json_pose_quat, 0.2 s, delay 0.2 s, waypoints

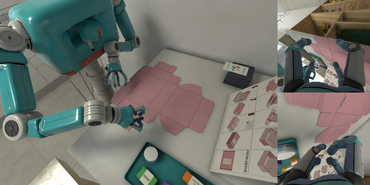R 518 -148 99, 37 60 -71, 37 60 71, 5, tips 0 0 123, 19 0 91, 0 19 91, -19 0 91. L 251 -33 59, 44 -54 -72, -45 56 -70, 85, tips 0 49 123, 49 0 123, 0 -49 123, -49 0 123. Base. Camera 720 -349 605, -45 47 -76, 80 59 -11
{"right": {"position": [0.518, -0.148, 0.099], "rotation": [0.104, 0.252, 0.889, 0.368], "gripper": 0.005, "thumb": [0.000, 0.000, 0.123], "index": [0.019, 0.000, 0.091], "middle": [0.000, 0.019, 0.091], "ring": [-0.019, 0.000, 0.091]}, "left": {"position": [0.251, -0.033, 0.059], "rotation": [0.128, -0.308, 0.874, -0.354], "gripper": 0.085, "thumb": [0.000, 0.049, 0.123], "index": [0.049, 0.000, 0.123], "middle": [0.000, -0.049, 0.123], "ring": [-0.049, 0.000, 0.123]}, "base": [0.000, 0.000, 0.000]}

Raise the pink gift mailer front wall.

{"right": {"position": [0.518, -0.147, 0.099], "gripper": 0.006, "thumb": [0.000, 0.000, 0.124], "index": [0.019, 0.000, 0.092], "ring": [-0.020, 0.000, 0.090]}, "left": {"position": [0.249, -0.032, 0.039], "rotation": [0.129, -0.325, 0.871, -0.345]}, "base": [0.000, 0.000, 0.001]}
